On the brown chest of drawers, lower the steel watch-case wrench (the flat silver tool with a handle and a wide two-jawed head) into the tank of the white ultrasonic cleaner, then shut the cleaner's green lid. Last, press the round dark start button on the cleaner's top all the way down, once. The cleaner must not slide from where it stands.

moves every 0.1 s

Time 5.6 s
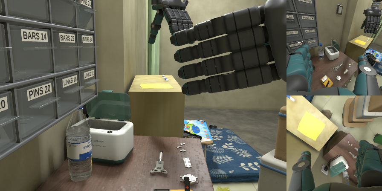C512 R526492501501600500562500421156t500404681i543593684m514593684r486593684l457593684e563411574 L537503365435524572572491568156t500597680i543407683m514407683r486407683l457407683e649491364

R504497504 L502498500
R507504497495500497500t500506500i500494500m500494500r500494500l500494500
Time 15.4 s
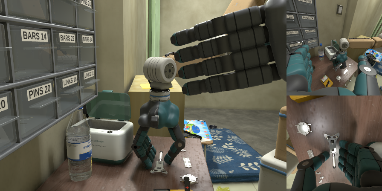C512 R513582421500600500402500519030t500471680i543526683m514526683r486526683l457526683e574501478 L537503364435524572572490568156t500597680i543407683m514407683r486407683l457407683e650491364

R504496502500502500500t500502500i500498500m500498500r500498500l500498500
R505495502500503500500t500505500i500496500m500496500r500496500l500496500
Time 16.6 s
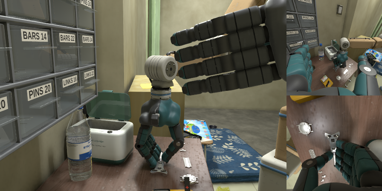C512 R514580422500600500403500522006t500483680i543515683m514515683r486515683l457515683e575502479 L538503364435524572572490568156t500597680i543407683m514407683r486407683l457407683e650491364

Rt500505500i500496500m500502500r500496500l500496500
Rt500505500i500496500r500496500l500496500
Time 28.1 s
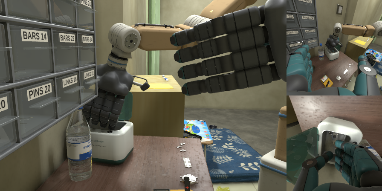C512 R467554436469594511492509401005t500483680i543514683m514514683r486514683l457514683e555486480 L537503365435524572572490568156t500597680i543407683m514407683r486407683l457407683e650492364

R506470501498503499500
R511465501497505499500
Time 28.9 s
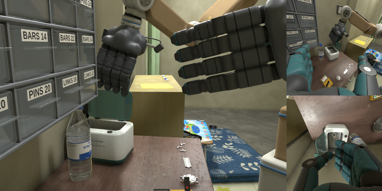C512 R479527437472596504474496403005t500483680i543514683m514514683r486514683l457514683e556490488 L538503365435524572572490568156t500597680i543407683m514407683r486407683l457407683e650491364

hold
R502498501
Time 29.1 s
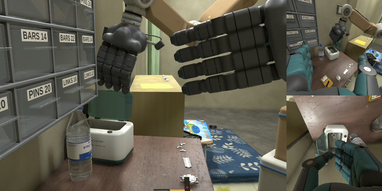C512 R479526437473596504473496404005t500483680i543514683m514514683r486514683l457514683e555490488 L537503365435524572572490568156t500597680i543407683m514407683r486407683l457407683e650491364

hold
Rt500497500i500503500m500503500r500503500l500503500
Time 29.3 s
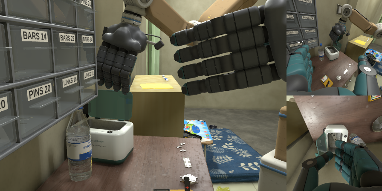C512 R479526437473596504473497404005t500483680i543514683m514514683r486514683l457514683e555490488 L537503365435525572572490568156t500597680i543407683m514407683r486407683l457407683e650491364

Rt500491500i500509500m500509500r500509500l500509500
Rt500486500i500514500m500514500r500514500l500514500
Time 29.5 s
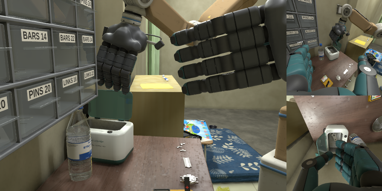C512 R479526437473596504473497404010t500481680i543516683m514516683r486516683l457516683e555490488 L537503365435525572572490568156t500597680i543407683m514407683r486407683l457407683e650492364

Rt500486500i500513500m500513500r500513500l500513500
Rt500490500
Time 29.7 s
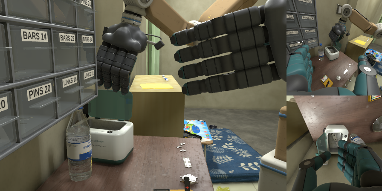C512 R479526437473596504473497404026t500473680i543525683m514525683r486525683l457525683e555490488 L537503365435525572572490568156t500597680i543407683m514407683r486407683l457407683e650492364

hold
hold
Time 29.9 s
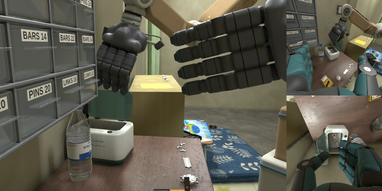C512 R479526437473596504473497404034t500469680i543529683m514529683r486529683l457529683e555490488 L537503365435524572572490568156t500597680i543407683m514407683r486407683l457407683e650491364

hold
R502498502
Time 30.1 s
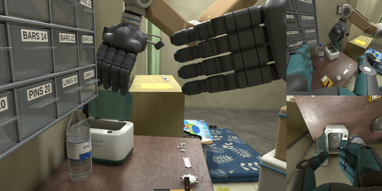C512 R479526437473596504473497404036t500468680i543529683m514529683r486529683l457529683e555490488 L537503365435524572572490568156t500597680i543407683m514407683r486407683l457407683e650491364

R505498512
R508499523
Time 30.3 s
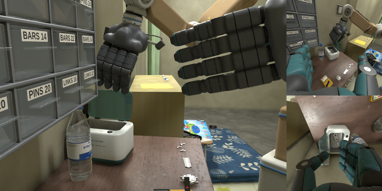C512 R480526440473596504473497404036t500468680i543529683m514529683r486529683l457529683e556491490 L537503364435524572572490568156t500597680i543407683m514407683r486407683l457407683e650491364

R510501530500500501500
R510504529
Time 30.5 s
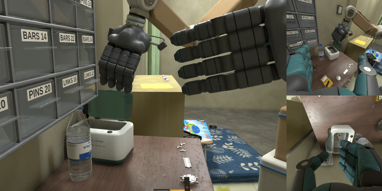C512 R482527447472596504474496404036t500468680i543529683m514529683r486529683l457529683e557494496 L537503365435524572572490568156t500597680i543407683m514407683r486407683l457407683e650492364

R507513520 L502498501
R503521508
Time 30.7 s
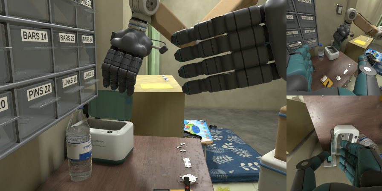C512 R483531450472596504474496404036t500468680i543529683m514529683r486529683l457529683e559496501 L538503365435525572572491568156t500597680i543407683m514407683r486407683l457407683e650491364

R501525500
R501524495
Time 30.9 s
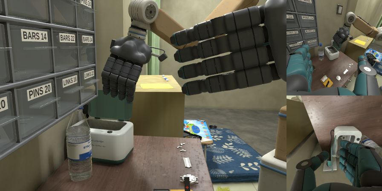C512 R483537450473596504473497404036t500468680i543529683m514529683r486529683l457529683e560497501 L537503365435525572572490568156t500597680i543407683m514407683r486407683l457407683e650491364

R498518486501500498500
R495512477503501497500
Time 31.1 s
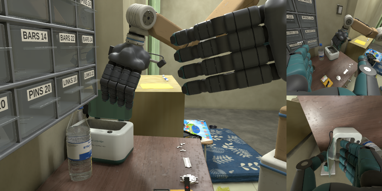C512 R482541446475597506473499404036t500468680i543529683m514529683r486529683l457529683e561497498 L537503365435525572572490568156t500597680i543407683m514407683r486407683l457407683e650491364

R497508471505502494500
R503506471506502492500
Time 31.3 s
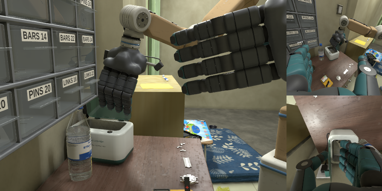C512 R481544440481598511471505404036t500468680i543529683m514529683r486529683l457529683e558493489 L537503365435525572572490568156t500597680i543407683m514407683r486407683l457407683e650491364

R510504474506501492500
R516504479506501493500
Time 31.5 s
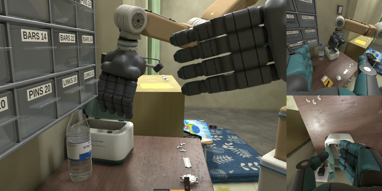C512 R483545434487598516471511405036t500468680i543529683m514529683r486529683l457529683e556488480 L537503364435525572572490568156t500597680i543407683m514407683r486407683l457407683e650492365

R519505483506501494500
R519506485504501495500
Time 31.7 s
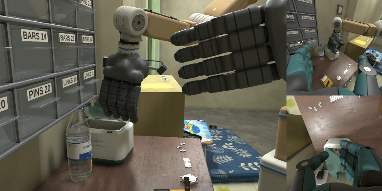C512 R487547431492598520471517406036t500468680i543529683m514529683r486529683l457529683e556484474 L538503365435525572572490568156t500597680i543407683m514407683r486407683l457407683e650492365

R516509486503501496500
R513510487502500497500
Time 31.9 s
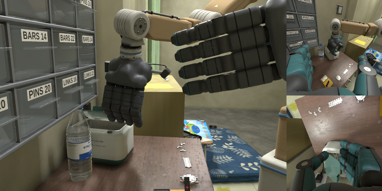C512 R490550427495597523471520407036t500468680i543529683m514529683r486529683l457529683e557481470 L538503365435524572572490568156t500597680i543407683m514407683r486407683l457407683e650492365

R509509488
R505507490
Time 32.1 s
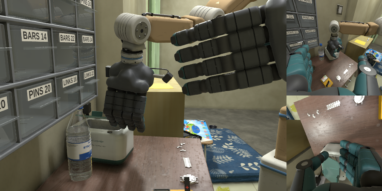C512 R491553425496597523471521407036t500468680i543529683m514529683r486529683l457529683e557479466 L537503364435524572572490568156t500597680i543407683m514407683r486407683l457407683e650492365

R502502492
R501499494500500500500
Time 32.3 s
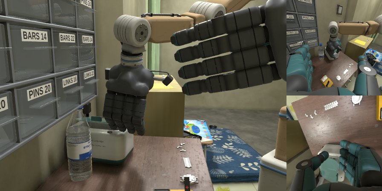C512 R491553422496597523471521407036t500468680i543529683m514529683r486529683l457529683e556476463 L538503365435524572572490568156t500597680i543407683m514407683r486407683l457407683e650492365

R501497494
R501494494e491441470
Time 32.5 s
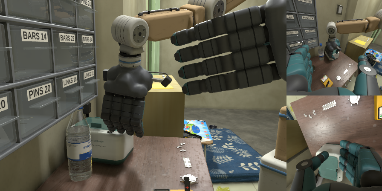C512 R490554420496597524471522407036t500468680i543529683m514529683r486529683l457529683e555469459 L538503365435524572572490568156t500597680i543407683m514407683r486407683l457407683e650492365

R505495501e492455477
Re498483492
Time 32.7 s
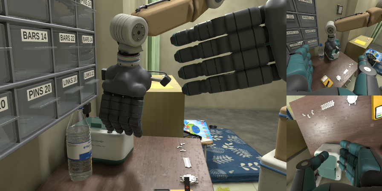C512 R490554419496597524471522407036t500468680i543529683m514529683r486529683l457529683e553456452 L537503364435524572572490568156t500597680i543407683m514407683r486407683l457407683e650492365

hold
hold
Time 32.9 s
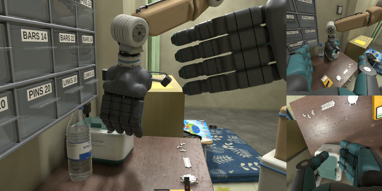C512 R490554419496597523471521407036t500468680i543529683m514529683r486529683l457529683e553455452 L538503364435524572572490568156t500597680i543407683m514407683r486407683l457407683e650492365

hold
hold
